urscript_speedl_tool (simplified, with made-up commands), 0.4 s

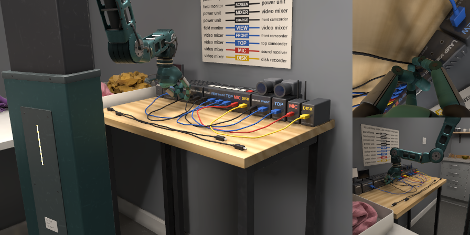R 11 318 1488, 43 82 39, 61 -58 55, 16, tips 0 28 103, 9 5 153, -9 5 152. Base. Camera 355, -1 26 97, 100 5 0

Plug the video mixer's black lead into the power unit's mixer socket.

speedl(in_tool([0.002, 0.022, 0.015, 0.01, 0.00, 0.00]), a=5)
rq_move(233)
set_thumb([0.000, 0.001, 0.004])
set_index([0.011, 0.007, 0.008])
set_middle([-0.018, 0.009, 0.013])
set_base([0.000, 0.000, 0.000])
